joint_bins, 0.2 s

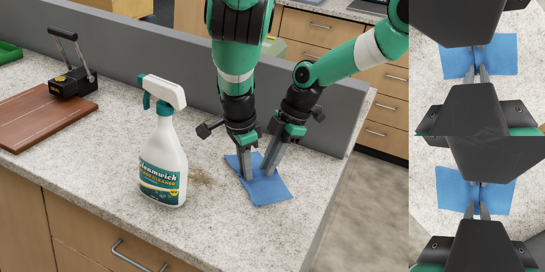R joints -30 8 40 19 -43 -75, 196 -25 16, -1 25 -97, 100 3 0, 13. L joints -30 6 43 18 -43 -72, 195 31 15, 1 -25 -97, -100 -2 0, 12. Torso joints 632. Base. Camera -428 404 575, 77 -32 -55, -33 -94 8

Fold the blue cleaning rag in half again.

126 127 129 126 128 132 22 128 128 128 128 128 128 24 128 128 128 128
